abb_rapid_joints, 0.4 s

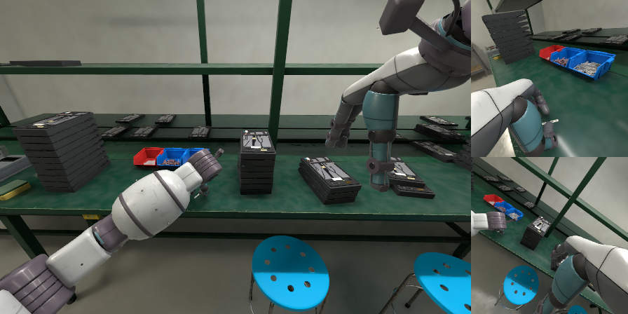R joints 118 52 -40 134 78 -115 67, 568 -197 355, 0 0 -100, 100 0 0, 119, tips 21 -13 152, 30 130 154, 6 130 155. L joints 89 28 -52 94 16 -106 113, 888 170 13, 31 -16 -94, -37 -93 4, 8, tips 24 -38 133, 26 -78 135, 8 -54 93. Torso joints 281. Camera 269 2 508, 88 2 -47, 2 -100 0
T_ROB_R: MoveAbsJ [117.8,52.4,-40.5,134.0,77.5,-115.1,67.2], vmax, fine, tool0;
T_ROB_R: g_MoveTo 119.0;
T_ROB_R: Set_thumb [21.3,-13.4,151.9];
T_ROB_R: Set_index [30.0,129.5,153.6];
T_ROB_R: Set_middle [5.7,130.2,154.5];
T_ROB_L: MoveAbsJ [89.4,28.0,-51.7,94.4,16.4,-105.8,112.7], vmax, fine, tool0;
T_ROB_L: g_MoveTo 8.0;
T_ROB_L: Set_thumb [24.2,-37.9,133.3];
T_ROB_L: Set_index [26.4,-78.2,135.1];
T_ROB_L: Set_middle [8.4,-54.4,93.0];
Set_torso [280.9];

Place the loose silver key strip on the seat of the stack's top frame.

T_ROB_L: MoveAbsJ [89.2,28.0,-51.7,94.3,16.2,-105.5,112.8], vmax, fine, tool0;
T_ROB_L: g_MoveTo 7.9;
T_ROB_L: Set_thumb [24.2,-37.8,133.3];
T_ROB_L: Set_index [26.3,-78.4,135.2];
T_ROB_L: Set_middle [8.4,-54.4,93.8];
